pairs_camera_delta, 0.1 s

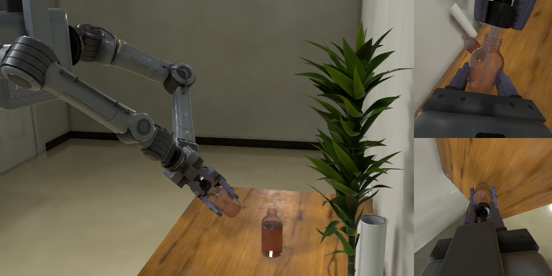R -8 130 1399, 58 54 61, -63 77 -9, 30. L 54 190 1453, 54 52 -66, -69 72 0, 59. Base. Camera 676, -3 -96 -28

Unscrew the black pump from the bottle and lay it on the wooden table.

R: position x=-20 y=-19 z=-23 rotation rx=+7.6 ry=+7.2 rz=+7.9 grip=-2 | L: position x=+0 y=+0 z=+0 grip=-2 | base forward=+0 left=+0 turn_left=+0.0
